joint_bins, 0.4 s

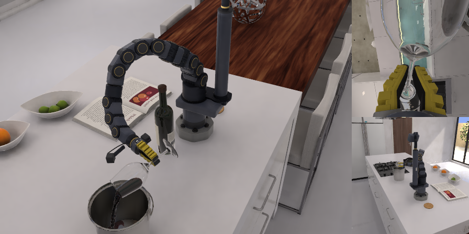R joints 9 17 16 26 70 26 129, 466 92 277, 35 94 1, -19 9 -98, 3. Camera 1145 570 1088, -68 -39 -62, -48 88 -3

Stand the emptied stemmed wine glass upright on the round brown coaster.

130 126 121 124 139 131 197 1
